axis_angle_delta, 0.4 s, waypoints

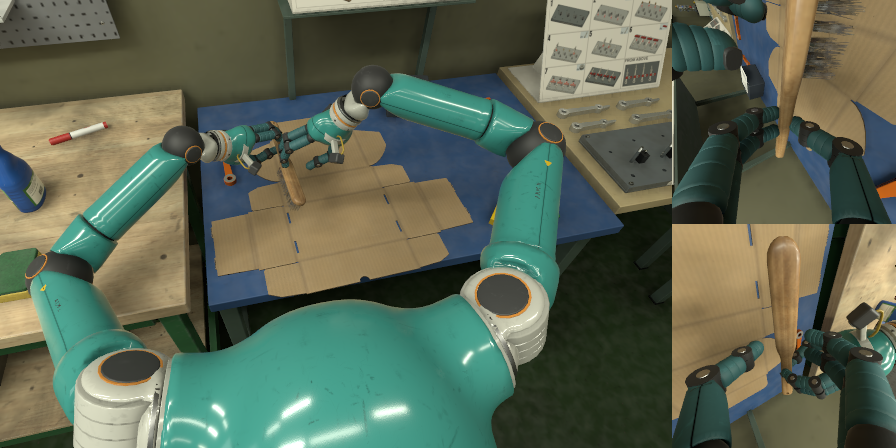R 537 -42 1004, 22 54 -82, -8 84 53, 45, tips 0 -31 145, 12 30 146, -12 30 146. L 624 -7 978, 44 -75 -50, -6 52 -85, 7, tips 0 13 144, 12 -11 146, -12 -11 146. Base. Camera -112 53 1608, 60 -17 -78, -24 -97 3

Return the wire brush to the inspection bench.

right position: 0.1 1.6 -2.3; rotation: -0.11 0.87 0.48 5.0; gripper: 4.5; thumb: 0.0 0.0 0.1; index: 0.0 -0.1 0.0; middle: 0.0 -0.1 0.0
left position: 0.0 0.0 0.0; rotation: -0.17 0.98 -0.10 0.2; gripper: 0.0; thumb: 0.0 -2.4 -1.3; index: 0.0 2.0 -1.1; middle: 0.0 1.9 -0.9
base: 0.0 0.0 0.0
